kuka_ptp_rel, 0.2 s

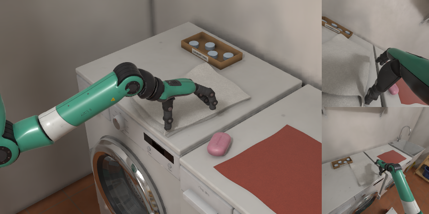R joints 19 -5 118 4 -60 -5, 603 -143 62, 27 -7 -96, 93 -24 28, 119, tips 21 -14 152, 30 130 154, 5 130 155. Camera -152 -1028 962, 48 64 -60, 79 -62 -4

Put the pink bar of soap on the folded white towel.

PTP_REL {A1 2.62, A2 2.39, A3 -0.26, A4 2.26, A5 -2.34, A6 -2.49}
GRIP(118.7)
